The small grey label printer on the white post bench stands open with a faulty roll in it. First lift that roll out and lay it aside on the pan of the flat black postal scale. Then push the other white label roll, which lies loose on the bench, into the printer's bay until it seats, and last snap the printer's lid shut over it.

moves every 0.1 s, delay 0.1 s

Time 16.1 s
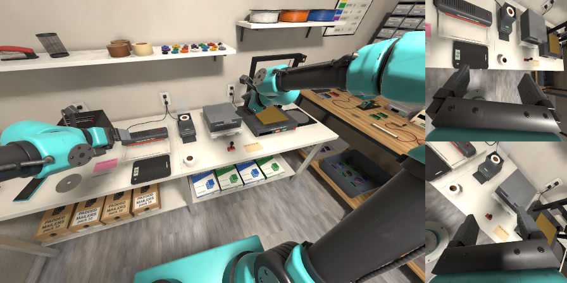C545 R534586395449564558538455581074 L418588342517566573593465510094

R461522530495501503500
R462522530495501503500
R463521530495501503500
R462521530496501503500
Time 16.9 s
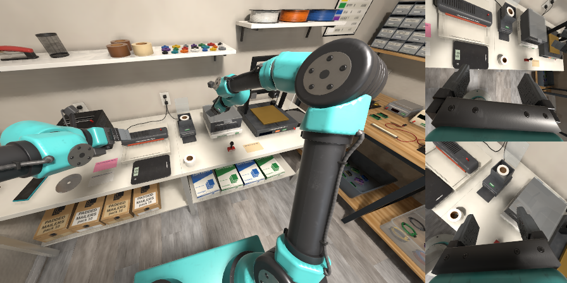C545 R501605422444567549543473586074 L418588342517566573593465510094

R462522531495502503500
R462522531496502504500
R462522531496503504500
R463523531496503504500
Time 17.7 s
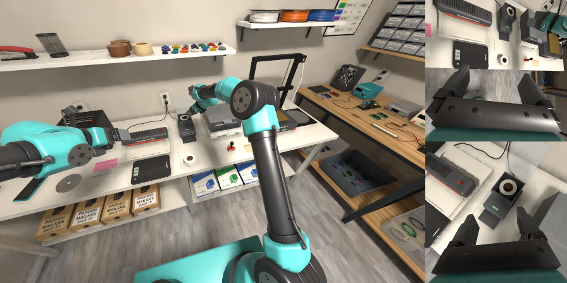C545 R468626449441568544552490585074 L418588342517566573593465510094

R475532529496506504500
R477532527497506504500
R484526522498505503500
R490518515499503502500
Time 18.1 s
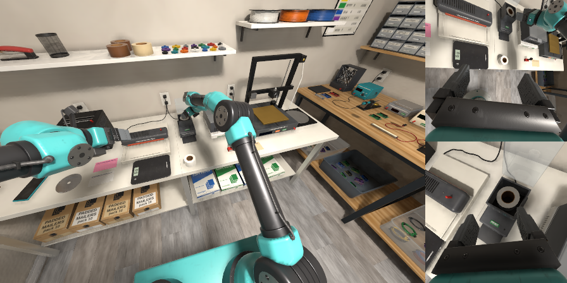C545 R458640461441567545560499580074 L418588342517566573593465510094

R496509509500502501500
hold
hold
hold
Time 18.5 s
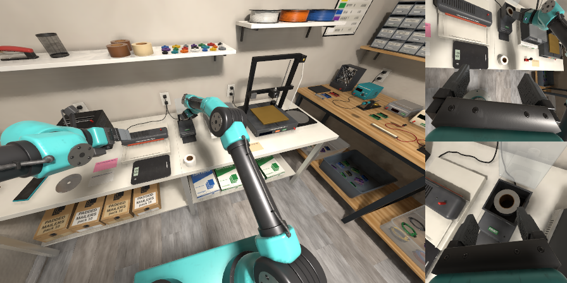C545 R456644464441567546562500579074 L418588342517566573593465510094

hold
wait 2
R494506502
R489514503
R487521503
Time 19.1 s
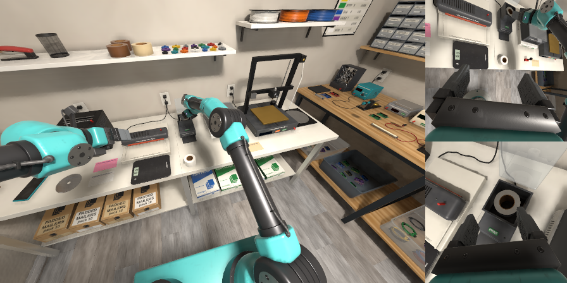C545 R454646465442567546561500579074 L418588342517566573593465510094

R490521503
R494519501
R499513500
R501506501
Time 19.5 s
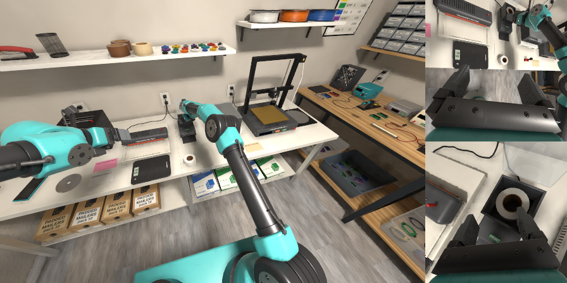C545 R451654465442567546561500579074 L418588342517566573593465510094

R500502500
hold
R500500500
hold
R501500496
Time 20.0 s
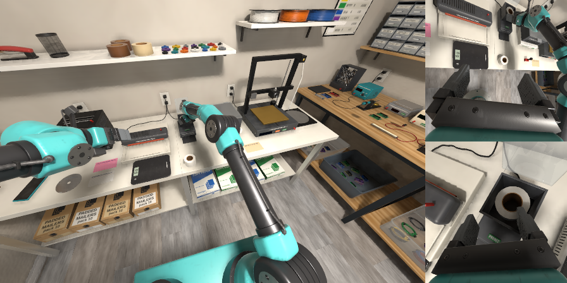C545 R451655465442567546562500579074 L418588342517566573593465510094

R502500492
R503500490
R503501489
R503501488499500500500
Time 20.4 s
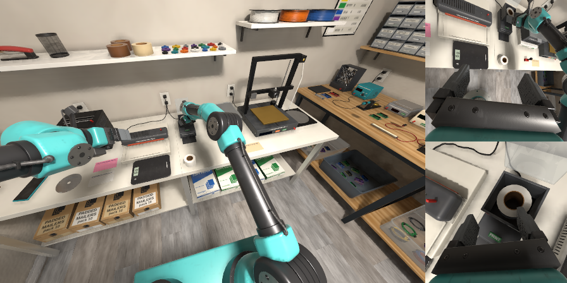C545 R452655462441567546561499579074 L418588342517566573593465510094

R504501488
R503501490
R502501492
R501501495
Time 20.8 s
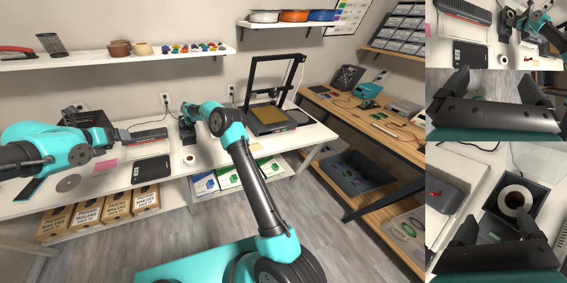C545 R453655458441567546561499579074 L418588342517566573593465510094

hold
hold
R500493500
R500486502
R500481508500499500500
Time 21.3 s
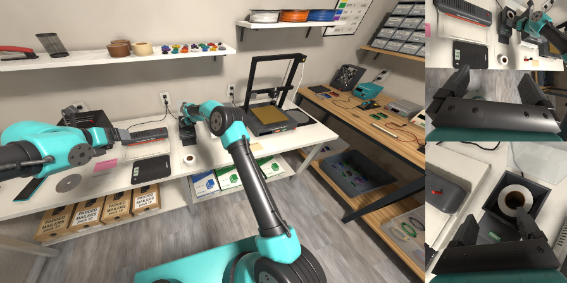C545 R453654457441567546561500579074 L418588342517566573593465510094

R500484515500497500500
R500490522500494500500
R500495525500493500500
R501499522500494501500
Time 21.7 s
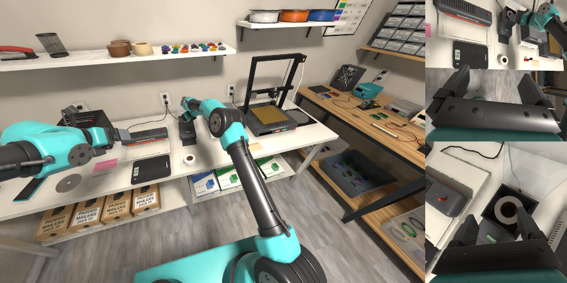C545 R453648463440567543558500582074 L418588342517566573593465510094

R501498515
R500499507500499500500
hold
R500500501
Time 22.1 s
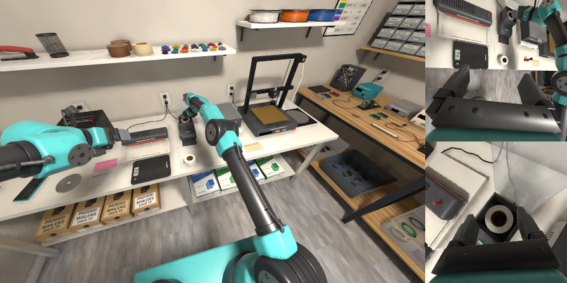C545 R454647470437567539553500585074 L418588342517566573593465510094

hold
hold
hold
R496505503
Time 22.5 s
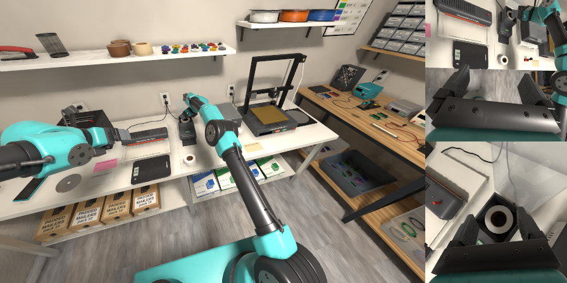C545 R453647470437567539553500585074 L418588342517566573593465510094

R492511506500499500500
R492517505500499500500
R496517504
R498515502
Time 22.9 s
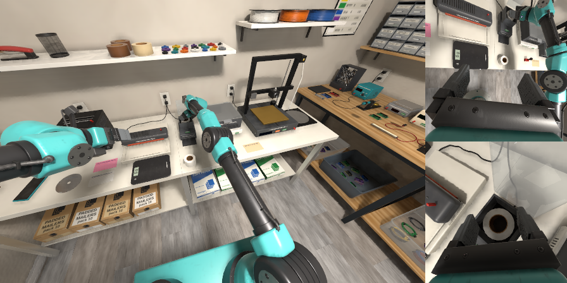C545 R451652472437567539552500585074 L418588342517566573593465510094

R499512500
R500505500
hold
hold
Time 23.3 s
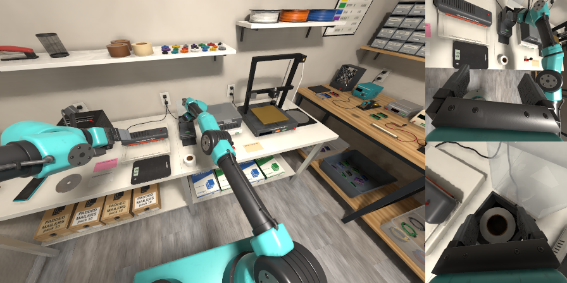C545 R451656472437567539552500585074 L418588342517566573593465510094

R500501500500501500460
R500501500500501500460
R500499500500500500460
R500499500500500500490
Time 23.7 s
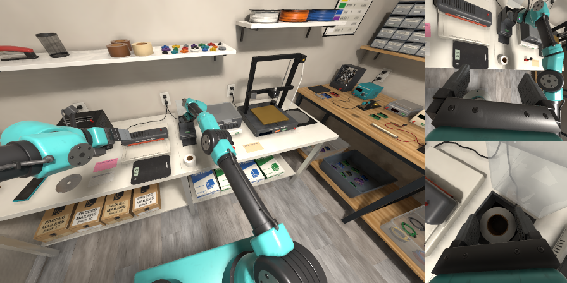C545 R451656472437567539553500585067 L418588342517566573593465510094

R500499500500500500490
R500499500500500500490
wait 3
R501494500
R501486500500501500500
